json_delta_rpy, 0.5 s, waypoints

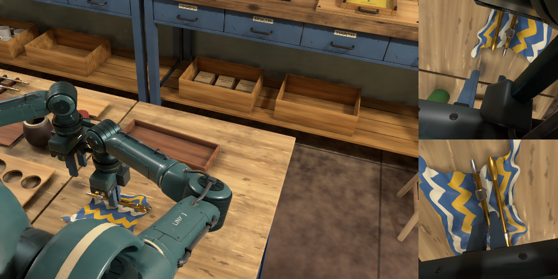R 452 17 29, 0 0 -100, 100 1 0, 7. L 475 127 87, 0 0 -100, -100 0 0, 30. Base. Camera -148 -415 816, 74 23 -63, 33 -94 4

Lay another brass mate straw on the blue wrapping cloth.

{"right": {"position": {"x": 0.0, "y": 0.0, "z": -6.0}, "rotation": {"roll": -0.1, "pitch": 0.0, "yaw": -0.1}, "grip": 0.04}, "left": {"position": {"x": -0.3, "y": -0.2, "z": -0.2}, "rotation": {"roll": 0.0, "pitch": 0.0, "yaw": -0.2}}, "base": {"forward": 0.0, "left": 0.2, "turn_left": 0.0}}
